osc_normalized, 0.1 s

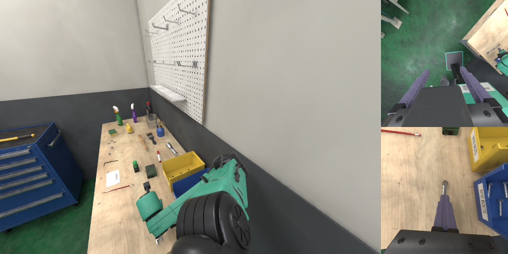R 331 -368 76, 25 -36 -90, -81 -58 0, 0. L 386 197 608, 0 0 -100, 0 -100 0, 80. Camera 77 -89 701, 24 -85 -47, -96 -27 0

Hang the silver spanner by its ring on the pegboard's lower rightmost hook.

[-0.019, 0.021, -0.049, 0.002, 0.003, 0.000, 0.00, 0.000, 0.000, 0.000, 0.000, 0.000, 0.000, -1.00]
